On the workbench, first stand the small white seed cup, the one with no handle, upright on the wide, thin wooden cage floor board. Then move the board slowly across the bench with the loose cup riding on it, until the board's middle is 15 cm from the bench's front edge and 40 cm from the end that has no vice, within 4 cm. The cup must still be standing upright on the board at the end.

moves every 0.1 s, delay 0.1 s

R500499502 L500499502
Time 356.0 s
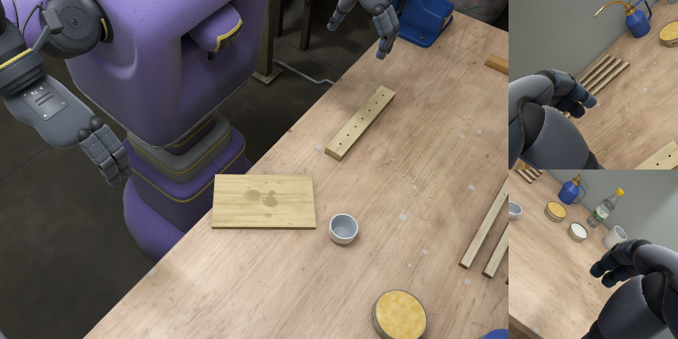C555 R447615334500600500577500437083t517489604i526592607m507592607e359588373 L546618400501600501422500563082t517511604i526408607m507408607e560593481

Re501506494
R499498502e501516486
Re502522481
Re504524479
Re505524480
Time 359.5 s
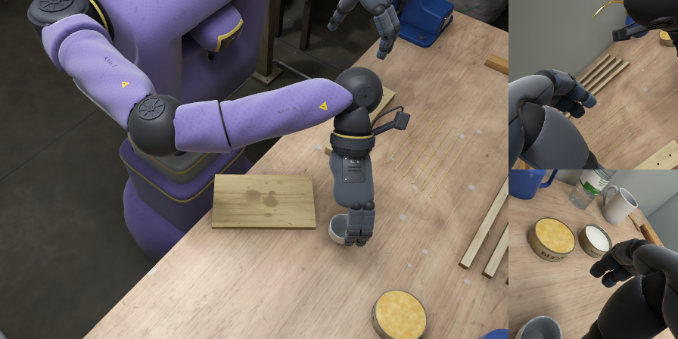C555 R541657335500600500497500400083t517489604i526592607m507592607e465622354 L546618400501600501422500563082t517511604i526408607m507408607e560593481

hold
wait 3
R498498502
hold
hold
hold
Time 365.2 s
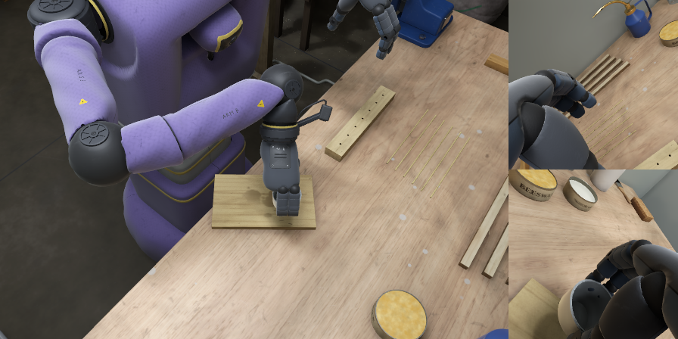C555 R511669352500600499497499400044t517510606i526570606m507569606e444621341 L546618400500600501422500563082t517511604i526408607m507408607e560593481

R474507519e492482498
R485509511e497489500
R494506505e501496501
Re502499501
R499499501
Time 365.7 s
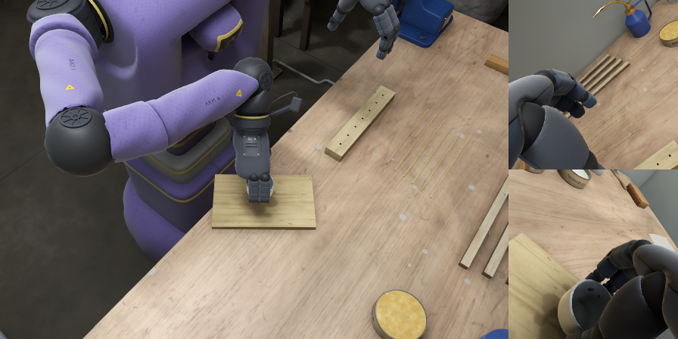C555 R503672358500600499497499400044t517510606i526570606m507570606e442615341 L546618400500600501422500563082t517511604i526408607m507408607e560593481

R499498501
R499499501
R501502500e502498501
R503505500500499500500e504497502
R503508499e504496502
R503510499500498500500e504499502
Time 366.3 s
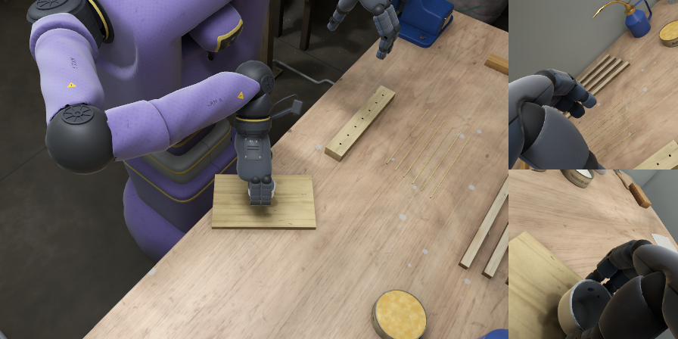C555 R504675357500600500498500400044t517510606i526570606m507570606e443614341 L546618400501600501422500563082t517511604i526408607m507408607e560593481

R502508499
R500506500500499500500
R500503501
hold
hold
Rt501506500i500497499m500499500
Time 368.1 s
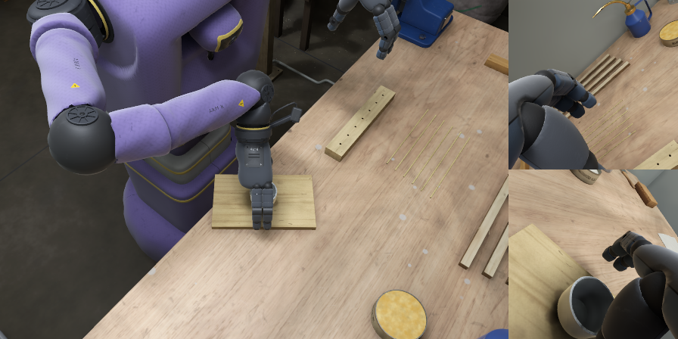C555 R503678357500600500500500400083t517469590i526613592m507613592e441615340 L546618400501600501422500563082t517511604i526408607m507408607e560593481

R474506501
R473509501
R478511501
R486511500
R494511500e497504498
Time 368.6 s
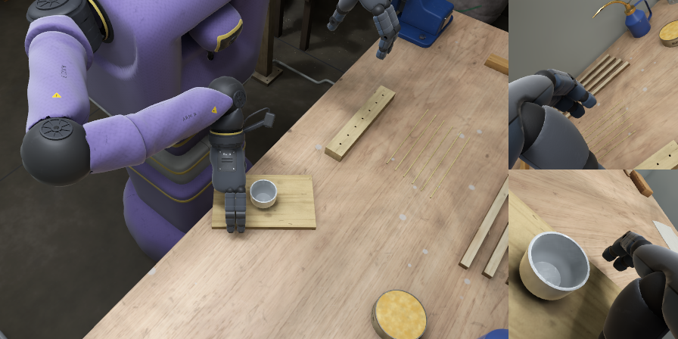C555 R491683357500600500500500400083t517469590i526613592m507613592e432619338 L546618400501600501422500563082t517511604i526408607m507408607e560593481

R498509501e502502500
R500504502
R499501501
hold
hold
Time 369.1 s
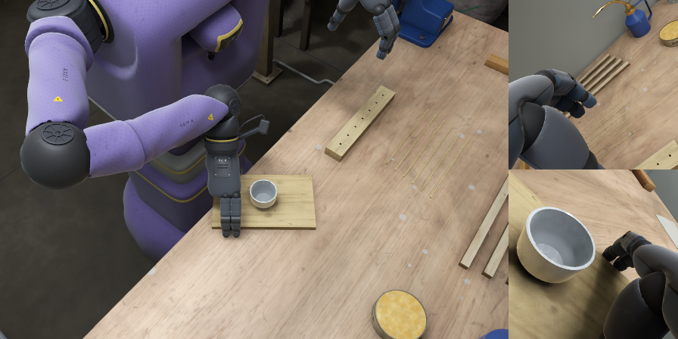C555 R490687357500600500500500400083t517469590i526613592m507613592e433619338 L546618400501600501422500563082t517511604i526408607m507408607e560593481

hold
Rt499504504i500494504m500494504
hold
Rt499504504i500495504m500495504
Rt500501501i500496504m500496504
Rt500502501i500499500m500499500
Rt500504503i500497501
Ri500496501m500498500
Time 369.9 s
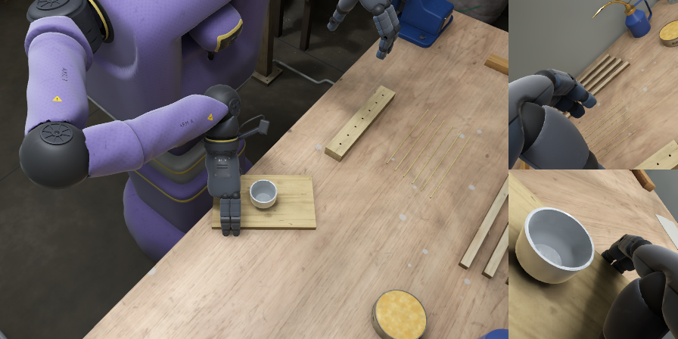C555 R490686357500600500500500400083t518471592i526608596m507608596e433619338 L546618400501600501422500563082t517511604i526408607m507408607e560593481

Rt499505504m500498501
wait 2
R499499499
R498499497
R497500494
R496500492
R494500488
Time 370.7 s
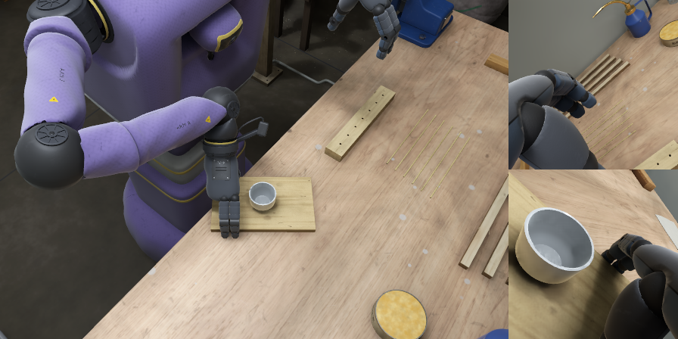C555 R489686355500600500500500400083t517471593i526608596m507608596e430619337 L546618400501600501422500563082t517511604i526408607m507408607e560593481

R493500485
R493500484
R493500484
R493500483t499503502i500496502m500498501
R492500483
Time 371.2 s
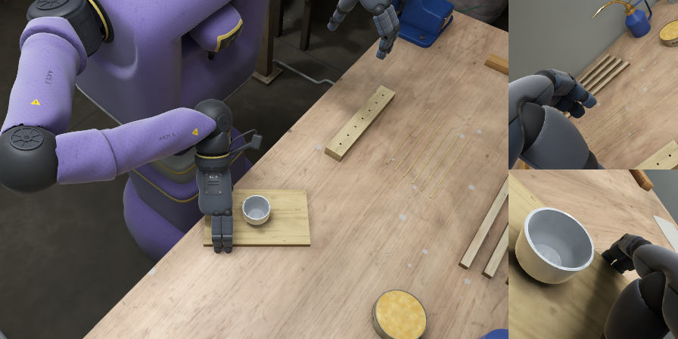C555 R486686346500600500500500400083t517471593i526608596m507608596e422619336 L546618400501600501422500563082t517511604i526408607m507408607e560593481

R492500483
R493500483e487498499
R493500483e487496499
R493500483
R492500483
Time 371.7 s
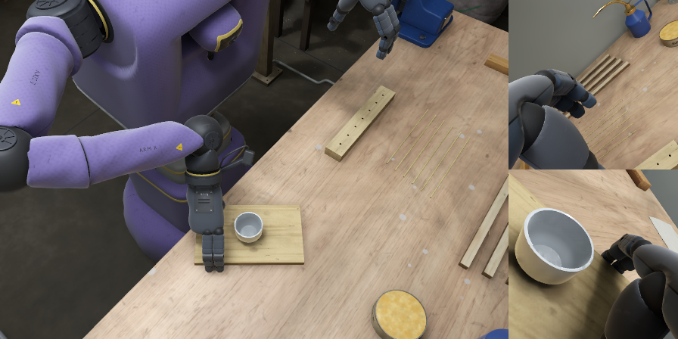C555 R482686337499600500500500400083t517471593i526607596m507607596e414619336 L546618400501600501422500563082t517511604i526408607m507408607e560593481

R492500483
R492500483
R493500483
R493500483
R493500483
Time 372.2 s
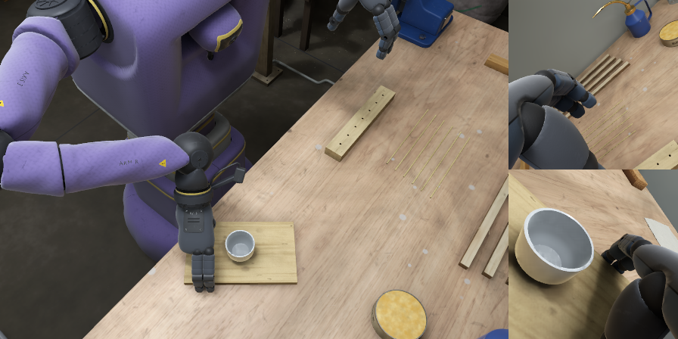C555 R478686328499600500500500400083t517471593i526607596m507607596e407619336 L546618400501600501422500563082t517511604i526408607m507408607e560593481

R493500483
R492500483
R492500483499500499500
R493500483
R493500483t500502501m500498501
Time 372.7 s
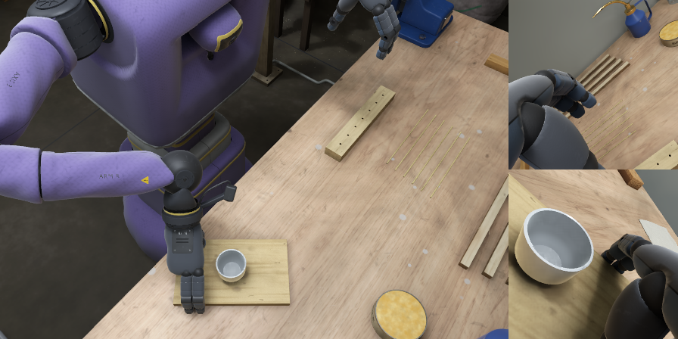C555 R475686319500600500500500400083t517471593i526607596m507607596e401620337 L546618400501600501422500563082t517511604i526408607m507408607e560593481

R492500483e495498501
R493500483
R493500483
R492500483
R492500483
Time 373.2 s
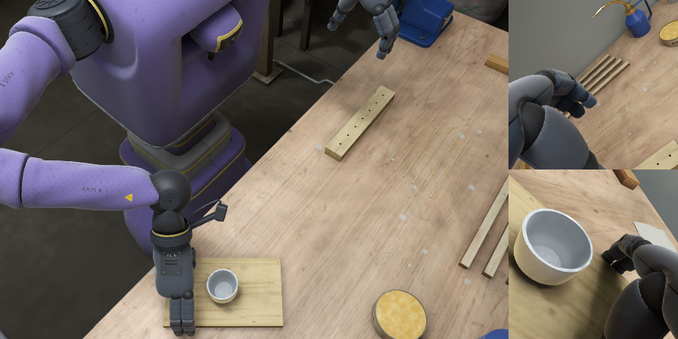C555 R471686309500600500500500400083t517471592i526607597m507607597e397620338 L546618400501600501422500563082t517511604i526408607m507408607e560593481

R493500483
R493500484
R493499484
R493499485
R494500488
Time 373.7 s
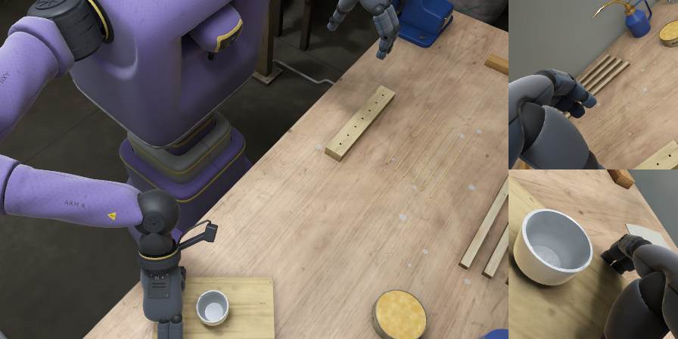C555 R467686300500600500500500400083t517471592i526606597m507606597e394621338 L546618400501600501422500563082t517511604i526408607m507408607e560593481

R495500490
R496500493
R497500496
hold
R499500500
